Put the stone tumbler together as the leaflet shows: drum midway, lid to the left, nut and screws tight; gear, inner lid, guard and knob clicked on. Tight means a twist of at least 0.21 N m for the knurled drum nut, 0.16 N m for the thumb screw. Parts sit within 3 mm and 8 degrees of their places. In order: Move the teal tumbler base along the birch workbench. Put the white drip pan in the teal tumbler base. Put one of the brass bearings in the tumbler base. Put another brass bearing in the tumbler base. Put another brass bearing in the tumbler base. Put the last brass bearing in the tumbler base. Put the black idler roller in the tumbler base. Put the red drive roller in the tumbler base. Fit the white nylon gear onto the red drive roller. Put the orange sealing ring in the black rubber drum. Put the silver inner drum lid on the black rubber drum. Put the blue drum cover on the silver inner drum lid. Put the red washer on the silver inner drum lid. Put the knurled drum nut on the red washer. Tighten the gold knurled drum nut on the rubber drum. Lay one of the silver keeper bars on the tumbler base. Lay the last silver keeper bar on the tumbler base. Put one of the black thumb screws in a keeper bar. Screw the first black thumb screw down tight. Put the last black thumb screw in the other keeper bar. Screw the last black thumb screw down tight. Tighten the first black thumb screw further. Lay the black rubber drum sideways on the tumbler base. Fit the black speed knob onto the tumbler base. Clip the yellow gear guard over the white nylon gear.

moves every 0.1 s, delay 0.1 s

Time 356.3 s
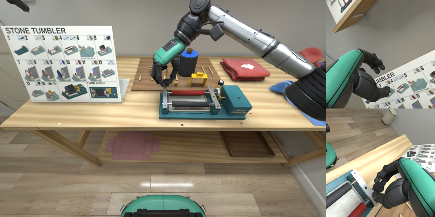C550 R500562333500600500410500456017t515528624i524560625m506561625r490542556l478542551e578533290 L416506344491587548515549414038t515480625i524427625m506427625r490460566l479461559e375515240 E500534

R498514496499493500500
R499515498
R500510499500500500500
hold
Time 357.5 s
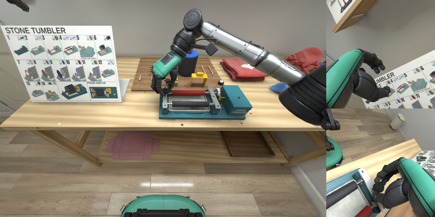C550 R500571332500600501413500451017t515528624i524560625m506561625r490542556l478542551e579537289 L416506344491587548515549414038t515480625i524427625m506427625r490460566l479461559e375515240 E500534

hold
hold
R500501500t500511497i498493498
R500503500
R500505500
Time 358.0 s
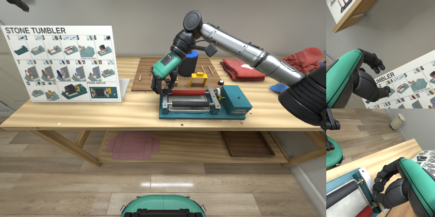C550 R500572332500600501413500451017t515528624i524560625m506561625r490542556l478542551e579537289 L416506344491587548515549414038t515480625i524427625m506427625r490460566l479461559e375515240 E500534

R500506499
R500506499
R500504500
R500502500
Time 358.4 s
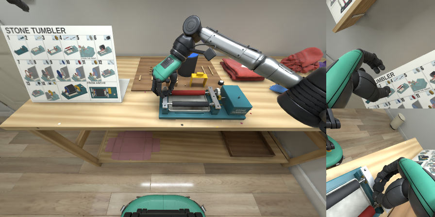C550 R500574331500600501413500451017t514528624i523560625m506561625r490542556l478542551e579538289 L416506344491587548515549414038t515480625i524427625m506427625r490460566l479461559e375515240 E500534

hold
hold
R499500500500499499500t501514497
R499500500499501499500t501515496i499493498
R499500500499511500500
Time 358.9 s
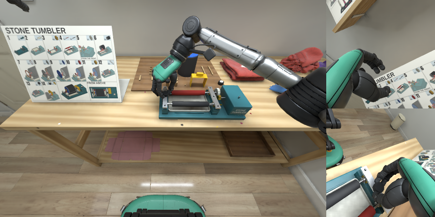C550 R500574332500600501413501450017t514528624i523560625m506560625r490542556l478542551e579539289 L416506344491587548515549414038t515480625i524427625m506427625r490460566l479461559e375515240 E500534

R499500500500525501500e523498491
R500500500500540500500
R500500499500552500500
R500500499500555501500
